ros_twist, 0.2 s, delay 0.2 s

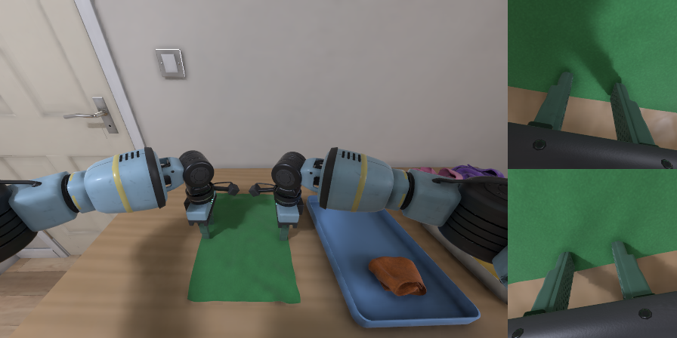R 576 -84 775, 0 0 -100, 100 -2 0, 40. L 581 136 776, -1 0 -100, -100 2 1, 40. Base. Head 0 32. Camera 244 0 1195, 85 0 -53, 0 -100 0

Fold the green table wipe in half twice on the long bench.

right_twist: {linear: {x: -0.001, y: -0.001, z: -0.003}, angular: {x: 0.00, y: 0.01, z: 0.00}}
right_gripper: {position: 0.040}
left_twist: {linear: {x: 0.000, y: 0.000, z: -0.006}, angular: {x: 0.00, y: -0.01, z: -0.02}}
left_gripper: {position: 0.040}
cmd_vel: {linear: {x: 0.000, y: 0.000}, angular: {z: 0.00}}
head: {pan: 0.00, tilt: 0.00}
